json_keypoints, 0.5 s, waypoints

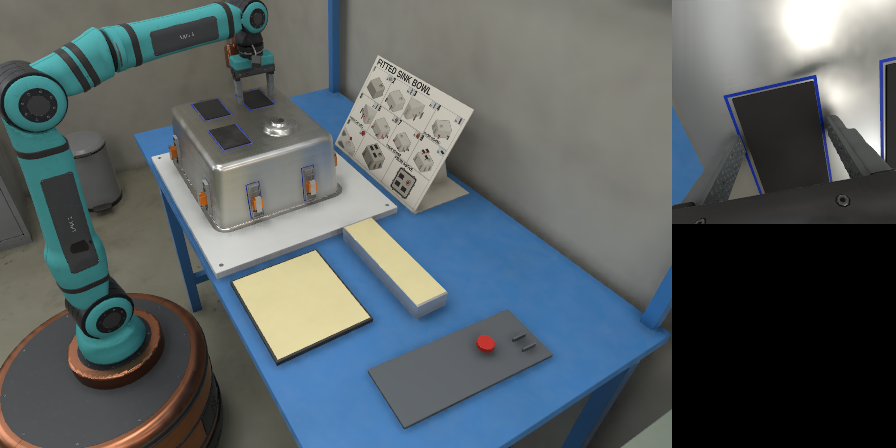R 640 -1 186, 0 0 -100, -97 24 0, 79. Base. Camera -126 -1105 794, 55 56 -63, 71 -70 0
{"arm": {"points": [640.5, -0.9, 306.1, 688.5, -13.1, 186.0, 592.2, 11.1, 186.1]}, "base": [0.0, 0.0, 0.000]}

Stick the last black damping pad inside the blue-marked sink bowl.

{"arm": {"points": [641.2, 5.6, 314.6, 687.2, -6.1, 194.6, 594.7, 17.1, 194.7]}}
